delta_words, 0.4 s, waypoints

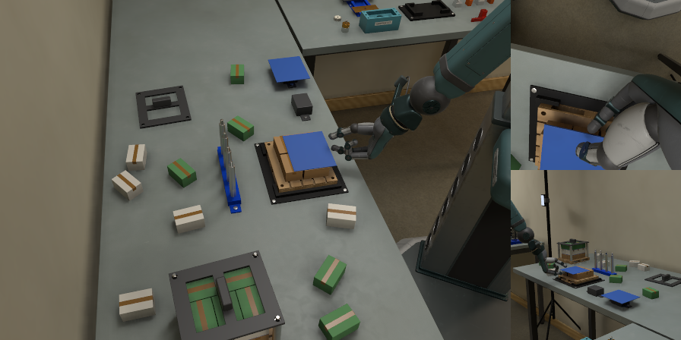R 182 697 751, -91 30 29, 25 95 -19, 7, tips 15 31 124, 15 62 125, 7 43 74. Base. Camera 769, 0 72 69, 100 1 0

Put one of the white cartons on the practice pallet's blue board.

R left 22 up 1 near 1 ccw 1 open 1i500500500m500500499 B500500500
